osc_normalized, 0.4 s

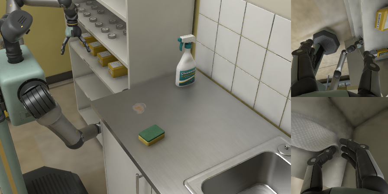R 647 9 460, 87 -6 -49, 34 -66 67, 11, tips 0 -17 145, 23 8 146, 0 11 147, -23 12 147. L 428 323 941, -6 -13 -99, 90 -43 0, 126, tips 0 76 145, 23 -74 147, 0 -74 147, -23 -74 147. Camera -122 -1430 1875, 41 71 -58, 86 -50 0

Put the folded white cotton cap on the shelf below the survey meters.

[-0.009, 0.010, -0.002, 0.000, 0.000, 0.000, 1.00, 0.000, 0.026, 0.002, 0.000, -0.031, 0.004, 0.000, -0.029, 0.002, 0.000, -0.035, 0.001, 0.000, 0.000, 0.000, 0.000, 0.000, 0.000, -1.00, 0.000, 0.000, 0.000, 0.000, 0.000, 0.000, 0.000, 0.000, 0.000, 0.000, 0.000, 0.000]
